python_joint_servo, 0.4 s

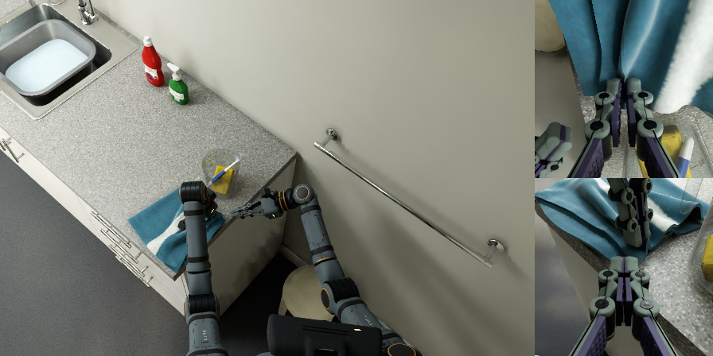R joints 49 -14 47 57 -84 99, 625 127 47, -2 92 -38, 100 2 0, 0. L joints 45 5 77 15 -110 -39, 638 210 31, 19 -18 -97, 67 74 0, 3. Torso joints 685. Camera -105 162 1505, 50 -8 -86, -9 -100 5
right.servo_j([0.852, -0.247, 0.817, 1.001, -1.475, 1.730])
right.gripper.move(0.000)
left.servo_j([0.787, 0.081, 1.337, 0.261, -1.926, -0.677])
left.gripper.move(0.003)
torso.move(0.685)

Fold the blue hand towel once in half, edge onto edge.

right.servo_j([0.855, -0.246, 0.813, 1.002, -1.474, 1.729])
left.servo_j([0.786, 0.082, 1.334, 0.261, -1.919, -0.673])
left.gripper.move(0.001)
